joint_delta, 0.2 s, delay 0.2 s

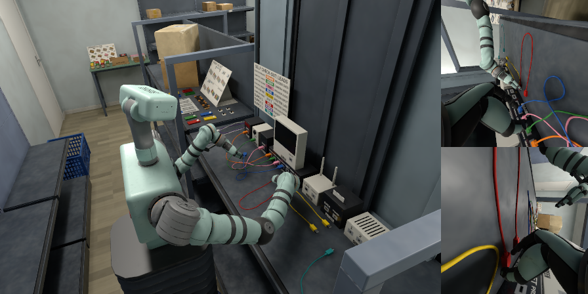R joints 56 11 -43 58 92 -53 -86, 582 80 17, 65 28 -71, -40 92 0, 17, tips 13 19 104, 13 60 105, 5 37 62. L joints 12 23 11 130 82 -106 -36, 437 259 116, 67 17 -72, -25 97 0, 14, tips 13 -21 104, 13 -58 105, 5 -37 62. Torso joints 387. Base. Camera -9 -773 882, 27 80 -53, 93 -36 -7

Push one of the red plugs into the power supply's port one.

R496495500492499506489499t500502500i500498500m500500499 L500500500500500500500501t500500500i499500500m500500500 B500500500
